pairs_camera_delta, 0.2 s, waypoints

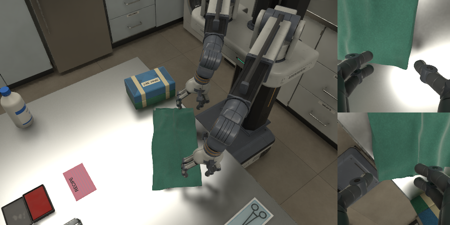R 85 -29 1157, -24 63 74, -97 -13 -20, 61, tips 0 -40 145, 12 39 147, -12 38 146. L 97 203 967, -24 63 74, 97 13 20, 61, tips 0 39 146, 12 -38 147, -12 -38 147. Camera 1810, 0 -64 -77

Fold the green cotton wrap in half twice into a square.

R: position x=-1 y=-13 z=-23 rotation rx=-1.7 ry=+5.3 rz=+4.4 grip=+1 thumb thumb_x=+0 thumb_y=-1 thumb_z=+0 index index_x=+0 index_y=+0 index_z=+0 middle middle_x=+0 middle_y=+0 middle_z=+0 | L: position x=+0 y=-13 z=-16 rotation rx=-0.9 ry=+4.7 rz=+4.9 grip=+1 thumb thumb_x=+0 thumb_y=+1 thumb_z=+0 index index_x=+0 index_y=+0 index_z=+0 middle middle_x=+0 middle_y=+0 middle_z=+0
